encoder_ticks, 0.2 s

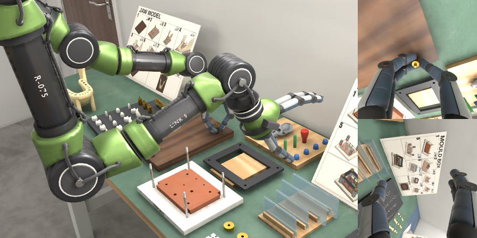R joints 12 -2 115 -3 -91 -5, 586 -335 261, 86 -18 -48, 49 -1 87, 126, tips 0 -75 146, 12 74 147, -12 74 147. L joints -11 31 42 19 -37 149, 673 84 47, -1 2 -100, 86 -51 -2, 4, tips 0 11 145, 12 -10 146, -12 -10 146. Torso joints 827. Base. Camera -93 -938 809, 45 74 -49, 82 -57 -10
2186,2024,3356,2012,1008,1995,126,0,-75,146,12,74,147,-12,74,147,1921,2401,2527,2269,1624,3738,4,0,11,145,12,-10,146,-12,-10,146,827,0,0,2048

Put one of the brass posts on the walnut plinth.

2186,2024,3356,2012,1008,1996,126,0,-75,146,12,74,147,-12,74,147,1922,2407,2516,2272,1624,3736,4,0,12,145,12,-11,146,-12,-11,146,827,0,0,2048
